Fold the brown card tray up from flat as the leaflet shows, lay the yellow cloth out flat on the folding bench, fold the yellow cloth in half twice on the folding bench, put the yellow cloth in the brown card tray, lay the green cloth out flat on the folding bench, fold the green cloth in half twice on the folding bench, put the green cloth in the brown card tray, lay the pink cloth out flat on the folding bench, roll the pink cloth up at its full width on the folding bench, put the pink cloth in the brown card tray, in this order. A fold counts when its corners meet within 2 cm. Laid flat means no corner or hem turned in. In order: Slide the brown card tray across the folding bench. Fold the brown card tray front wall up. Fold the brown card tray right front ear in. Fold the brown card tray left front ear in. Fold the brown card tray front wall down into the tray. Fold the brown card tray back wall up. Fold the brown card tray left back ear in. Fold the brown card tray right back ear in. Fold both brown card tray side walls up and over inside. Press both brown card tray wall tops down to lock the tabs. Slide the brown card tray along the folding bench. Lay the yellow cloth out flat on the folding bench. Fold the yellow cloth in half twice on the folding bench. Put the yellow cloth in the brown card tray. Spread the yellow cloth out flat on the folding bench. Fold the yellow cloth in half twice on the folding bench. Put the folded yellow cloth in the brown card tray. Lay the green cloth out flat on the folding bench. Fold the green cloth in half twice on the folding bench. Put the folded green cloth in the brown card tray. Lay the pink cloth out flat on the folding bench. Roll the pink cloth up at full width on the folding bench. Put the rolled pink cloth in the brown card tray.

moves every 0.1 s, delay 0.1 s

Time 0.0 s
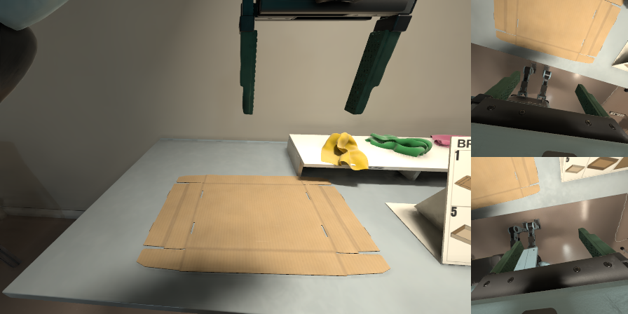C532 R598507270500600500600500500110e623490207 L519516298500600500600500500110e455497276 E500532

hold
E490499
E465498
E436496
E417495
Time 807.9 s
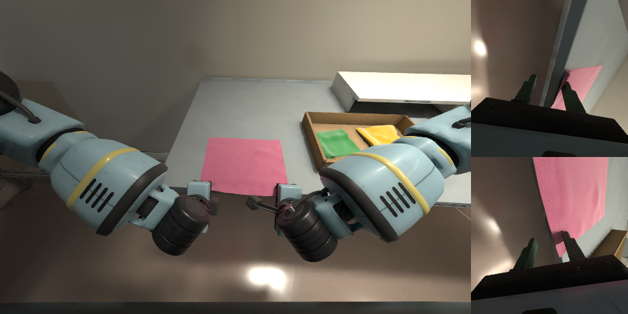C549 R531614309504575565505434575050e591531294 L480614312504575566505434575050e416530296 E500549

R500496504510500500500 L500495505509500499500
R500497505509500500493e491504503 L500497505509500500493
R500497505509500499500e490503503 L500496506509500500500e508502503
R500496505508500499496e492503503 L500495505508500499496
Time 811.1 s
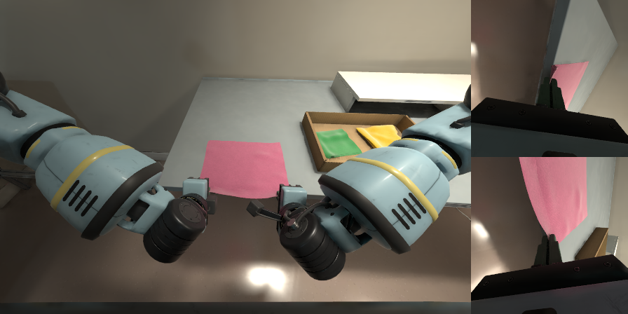C549 R532608308505568573504426568002e589530294 L479607311504571571505429571002e416527295 E500549

R501496499489500501500 L499496500492500500500
R501495503485500501500e516482489 L499495503486500501500
R501494504484500501500 L500494504484500501500e489482491
R501494504484500501500 L500493504484500501500
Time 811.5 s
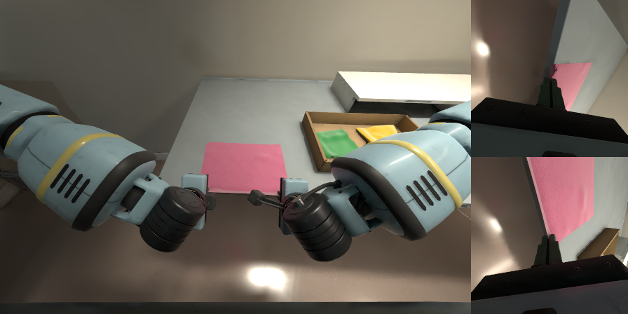C549 R532606308504579562505438579002e594524291 L479605311504579561505438579002e413523293 E500549

R501495505485500501500 L500495504485500501500
R501497505485500501500 L500497505485500501500
R500497505485500501500 L500498506485500501500
R501497506485500501500 L500497506485500501500
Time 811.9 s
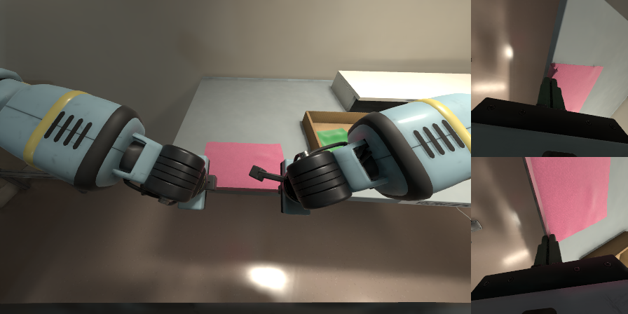C549 R532603310503591541506459591002e600519287 L479603312502591541506459591002e409517290 E500549

R501497506485500501500e502497498 L500497505485500501500e500499500
R500497506485500501500 L500497505485500501500e502501501
R500498505484500501500 L500499505484500501500e503506503
R501500505483500501500 L500501506483500501500e505510505
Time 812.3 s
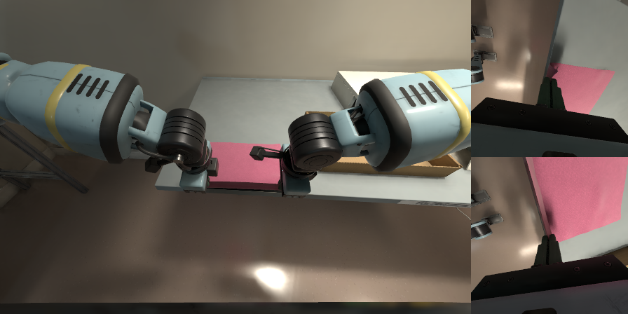C549 R532602312501598519506481598002e601518286 L479601315501598519506481598002e409517290 E500549

R501501506484500501500 L500500506484500501500
R501501505484500500500 L500500505484500501500
R501500505484500500500 L500501505484500501500
R501499506484500501500 L500500506484500501500
